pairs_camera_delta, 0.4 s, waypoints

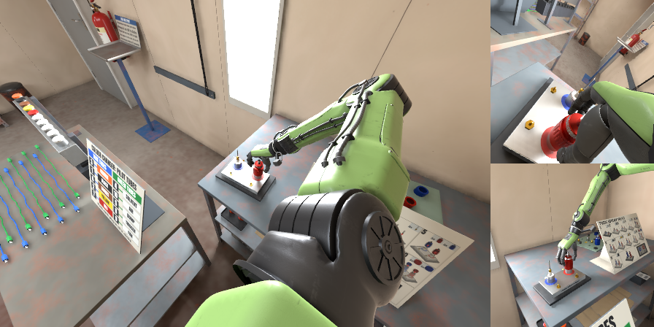R 58 15 830, 0 64 76, -83 -43 35, 56, tips 15 11 124, 24 82 125, 6 82 125, -10 40 66. Base. Head -52 50. Camera 1585, 0 -64 -77

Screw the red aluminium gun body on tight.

position x=+0 y=-1 z=-1 rotation rx=-0.1 ry=-1.1 rz=-1.5 grip=-2 thumb thumb_x=+0 thumb_y=+3 thumb_z=+0 index index_x=+0 index_y=-2 index_z=+0 middle middle_x=+0 middle_y=-2 middle_z=+0 ring ring_x=+0 ring_y=+0 ring_z=-1 | base forward=+0 left=+0 turn_left=+0.0
